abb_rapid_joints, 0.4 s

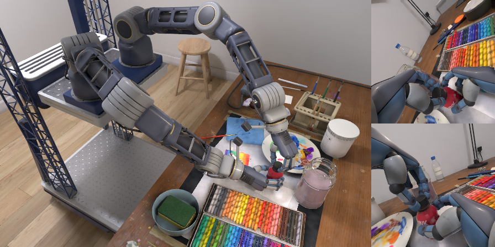R joints 30 83 38 84 -31 -41 51, 897 -93 38, 54 77 -34, 82 -58 1, 39, tips 13 13 105, 20 64 105, 6 65 105, -9 36 47. L joints 2 73 41 58 125 -26 -164, 899 -90 86, 1 0 -100, -88 47 -1, 19, tips 13 -22 104, 21 -53 106, 6 -54 105, -9 -35 47. Torso joints 527. Camera 914 -693 734, -37 65 -67, 87 49 -1
T_ROB_R: MoveAbsJ [30.3,83.3,38.1,84.4,-31.0,-40.8,51.1], vmax, fine, tool0;
T_ROB_R: g_MoveTo 39.0;
T_ROB_R: Set_thumb [13.3,12.7,104.5];
T_ROB_R: Set_index [20.1,63.9,105.4];
T_ROB_R: Set_middle [6.2,64.7,105.2];
T_ROB_R: Set_ring [-8.8,36.4,47.1];
T_ROB_L: MoveAbsJ [2.3,72.7,40.7,57.9,124.7,-26.1,-163.9], vmax, fine, tool0;
T_ROB_L: g_MoveTo 18.9;
T_ROB_L: Set_thumb [12.9,-22.0,104.0];
T_ROB_L: Set_index [20.6,-53.2,105.6];
T_ROB_L: Set_middle [5.7,-53.8,105.2];
T_ROB_L: Set_ring [-8.6,-35.4,47.3];
Set_torso [526.5];

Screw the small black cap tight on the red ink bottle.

T_ROB_R: MoveAbsJ [30.3,83.5,38.1,84.4,-31.0,-40.6,51.1], vmax, fine, tool0;
T_ROB_R: g_MoveTo 24.2;
T_ROB_R: Set_thumb [13.8,48.5,93.3];
T_ROB_R: Set_index [17.7,46.5,101.2];
T_ROB_R: Set_middle [5.1,46.5,100.0];
T_ROB_R: Set_ring [-8.8,36.5,47.1];
T_ROB_L: MoveAbsJ [8.8,80.9,61.7,55.6,109.4,-35.7,-172.1], vmax, fine, tool0;
T_ROB_L: g_MoveTo 4.1;
T_ROB_L: Set_thumb [16.7,-53.6,89.1];
T_ROB_L: Set_index [17.7,-35.3,98.2];
T_ROB_L: Set_middle [4.5,-37.7,97.8];
T_ROB_L: Set_ring [-8.5,-35.5,47.2];
Set_torso [524.7];
